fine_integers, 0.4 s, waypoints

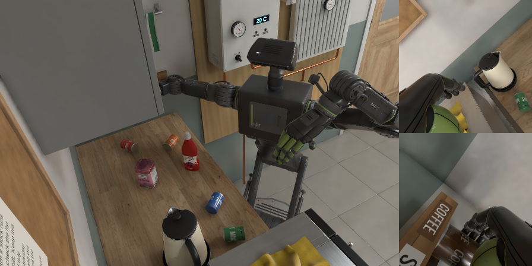R 262 -875 1203, -51 -86 -1, 86 -51 -1, 47, tips 15 14 124, 21 76 125, 4 76 125, -12 76 122, -28 88 110. L 470 201 1386, 4 -5 -100, -75 66 -7, 96, tips 15 12 123, 21 -106 124, 4 -106 125, -13 -107 122, -28 -104 102. Base. Camera 1148 335 2002, -65 -43 -62, -49 87 -9
26173,-87459,120254,15982,9246,-15954,4695,1535,1425,12446,2149,7616,12521,414,7624,12519,-1215,7613,12151,-2777,8762,10974,47034,20123,138590,-12806,28459,-989,9600,1506,1199,12309,2110,-10566,12424,398,-10619,12530,-1254,-10690,12154,-2814,-10437,10222,0,0,0

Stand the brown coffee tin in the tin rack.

26165,-87379,119371,15976,9244,-15961,3244,1599,4621,11642,2085,5937,12176,381,6540,12230,-1184,7097,12055,-2790,8871,10972,47065,20111,138589,-12935,28401,-998,9600,1501,1197,12309,2112,-10565,12424,398,-10618,12530,-1257,-10690,12154,-2817,-10435,10223,1,-9,2
